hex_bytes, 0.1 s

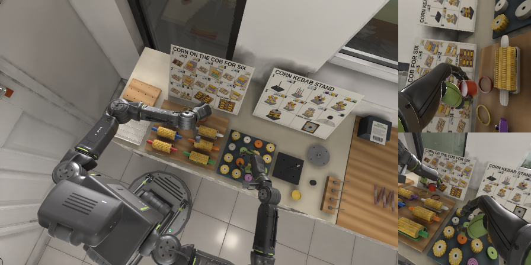R 195 987 140, -42 86 28, 26 -18 95, 28, tips 15 25 124, 23 68 125, 6 68 125, -10 40 66, -21 39 59. L 8 1051 395, -18 90 39, -91 0 -41, 41, tips 15 -19 124, 24 -74 125, 6 -76 125, -11 -43 56, -22 -41 51. Base. Camera 1159, 0 96 26, 100 0 0

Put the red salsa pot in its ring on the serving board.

800800800800800800B5680080080080080080080080080080080080080080080081E7E37FD800800800BBA800800800800800800800800800800800800800800800800800800
